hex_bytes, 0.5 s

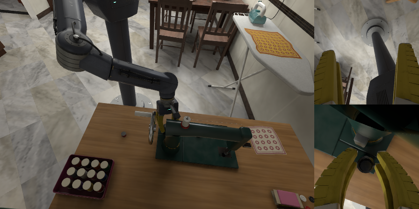R 82 636 361, 9 93 -36, -97 0 -24, 38. L -12 205 769, 0 100 0, -94 0 -35, 110. Camera 698, 4 78 63, 100 -5 0

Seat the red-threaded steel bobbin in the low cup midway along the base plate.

7C680372980B8007DFA2D800800800800800800000
